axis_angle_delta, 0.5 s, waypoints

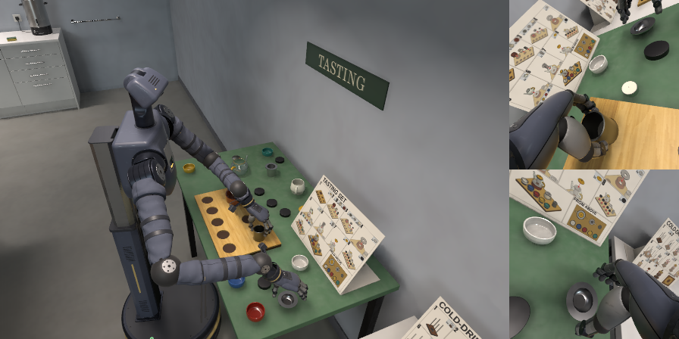R 543 -436 60, 0 0 -100, 100 1 0, 86, tips 15 -4 124, 21 97 126, 4 97 125, -12 98 122, -28 98 106. L 476 -101 64, 0 0 -100, -87 50 0, 50, tips 15 -15 124, 24 -80 125, 6 -79 125, -10 -43 56, -22 -42 51. Base. Camera 324 -1249 1186, 9 82 -56, 99 -11 0

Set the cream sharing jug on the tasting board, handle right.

right position: 0.0 0.0 0.0; rotation: 0.01 0.29 -0.96 0.6; gripper: 8.6; thumb: 0.0 0.0 0.0; index: 0.0 0.0 -0.1; middle: 0.0 -0.1 0.0; ring: 0.0 0.0 0.0; little: 0.0 0.0 0.0
left position: 0.0 0.0 0.0; gripper: 6.4; thumb: 0.0 0.8 0.0; index: 0.0 -0.7 0.0; middle: 0.0 -0.7 0.0; ring: 0.0 0.2 0.6; little: 0.1 0.2 0.6
base: 0.0 0.0 0.0
